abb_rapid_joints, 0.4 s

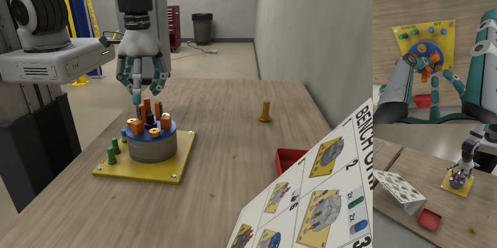R joints 17 3 137 0 40 -47, 390 -104 174, 0 0 -100, 87 50 0, 38, tips 0 -27 147, 111 -36 131, 16 22 146, -16 22 146, -113 -37 129. Torso joints 755. Base. Camera 626 -697 392, -19 87 -46, 98 20 -4
MoveAbsJ [17.4,3.2,137.2,-0.4,39.5,-46.8], vmax, fine, tool0;
g_MoveTo 38.2;
Set_thumb [0.0,-27.2,146.9];
Set_index [111.2,-36.1,130.7];
Set_middle [15.9,22.0,146.3];
Set_ring [-15.9,22.0,146.3];
Set_little [-113.1,-36.8,128.7];
Set_torso [755.0];
Set_base [0.0,0.0,0.0];

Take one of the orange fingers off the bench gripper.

MoveAbsJ [17.6,10.3,138.5,0.2,31.2,-47.6], vmax, fine, tool0;
g_MoveTo 38.7;
Set_thumb [0.0,-27.5,146.4];
Set_index [113.0,-36.9,128.8];
Set_middle [16.0,22.3,146.4];
Set_ring [-16.0,22.3,146.4];
Set_little [-113.0,-36.9,128.8];
